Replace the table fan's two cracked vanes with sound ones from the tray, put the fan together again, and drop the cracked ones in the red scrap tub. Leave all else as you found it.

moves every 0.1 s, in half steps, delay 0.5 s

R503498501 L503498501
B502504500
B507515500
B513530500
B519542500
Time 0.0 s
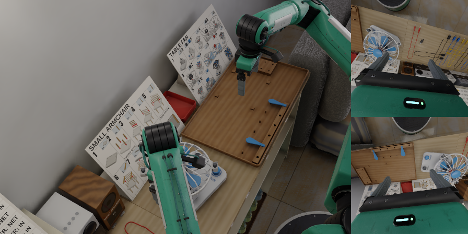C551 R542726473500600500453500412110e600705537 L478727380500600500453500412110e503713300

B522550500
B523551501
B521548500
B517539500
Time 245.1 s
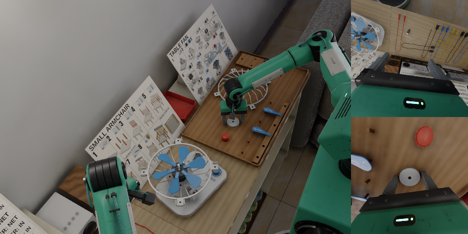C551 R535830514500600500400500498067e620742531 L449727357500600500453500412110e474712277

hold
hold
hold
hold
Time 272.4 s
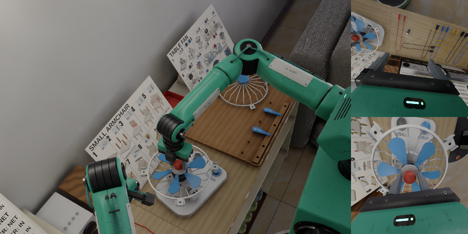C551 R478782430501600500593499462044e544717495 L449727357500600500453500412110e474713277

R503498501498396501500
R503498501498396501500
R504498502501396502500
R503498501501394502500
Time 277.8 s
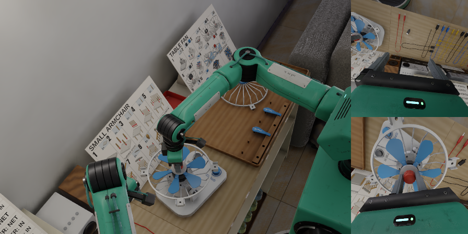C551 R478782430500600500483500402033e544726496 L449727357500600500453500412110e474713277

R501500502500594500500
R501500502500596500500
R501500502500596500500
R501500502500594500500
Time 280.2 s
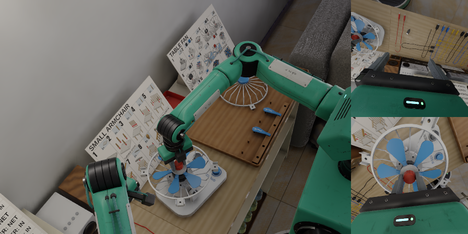C551 R478782430500600500594500535033e544719495 L449728357500600500453500412110e474713277

R503500501500530500500
hold
hold
hold
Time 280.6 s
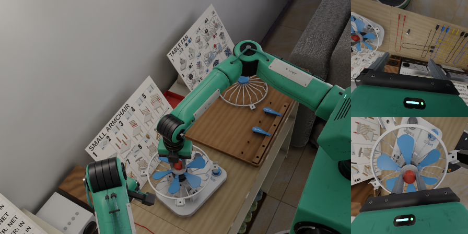C551 R478782430500600500595500470033e544718495 L449727357500600500453500412110e474713277

hold
R503500501500498500514
R503500501500498500511
R503498501
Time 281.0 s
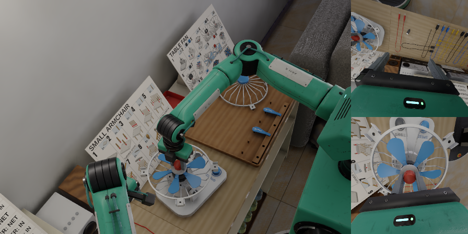C551 R478782430500600500588500453033e544718495 L449727357500600500453500412110e474713277

hold
hold
hold
R503498501500498500500
R503498501500488500500
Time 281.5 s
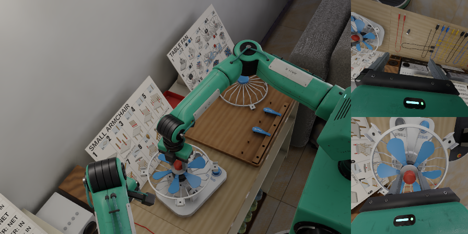C551 R478783430501600500588499453044e544718495 L449727357500600500453500412110e474713277

R503498501500472500500
R503498501500452500500
R503498501500434500500
R503498501498416501500
R503498501498402501500
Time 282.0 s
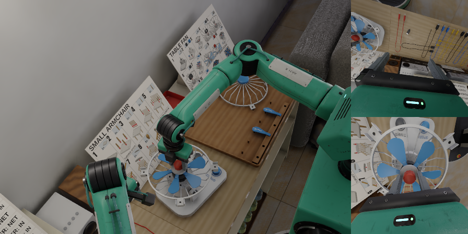C551 R478782430501600500590499456044e544718495 L449727357500600500453500412110e474713277

R503498501500396500500
R503498501501396502500e499502498
R503498501500396500500
R503498501500396500500
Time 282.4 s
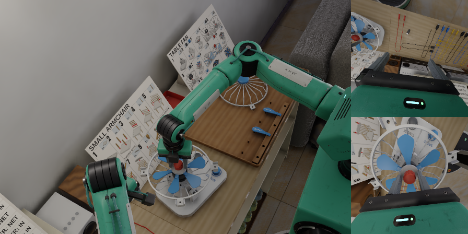C551 R478782430501600500600499492044e544719495 L449727357500600500453500412110e474713277

R503498501500396500500
R504500502500396500500
R503498501498396501500
R503498501498394501500
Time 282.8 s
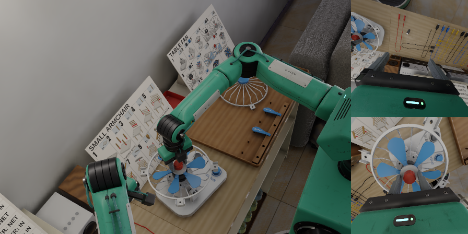C551 R478782430501600500571499570044e544720495 L449728357500600500453500412110e474713277

R503498501500396500500
R503498501500396500500
R503498501500396500500e500502500
R503498501500396500500
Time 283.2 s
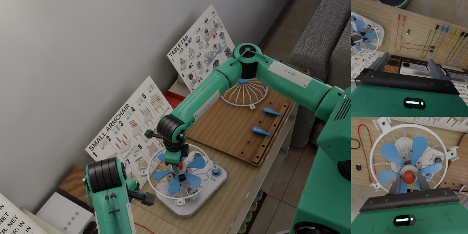C551 R478782430500600501503499600044e544722495 L449727357500600500453500412110e474713277

R503498501500396500500
R503500501498396501500
R503498501498396501500
R503498501500394500500
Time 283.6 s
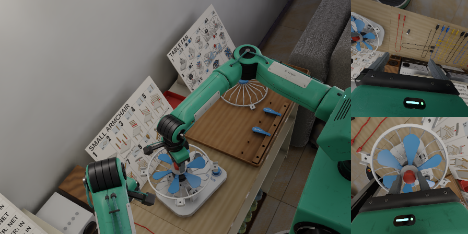C551 R478782430500600500440500580044e544723495 L449727357500600500453500412110e474713277

R503498501500394500500
R503500501500396500500
R503498501500398500500e500500500
R503498501500396500500
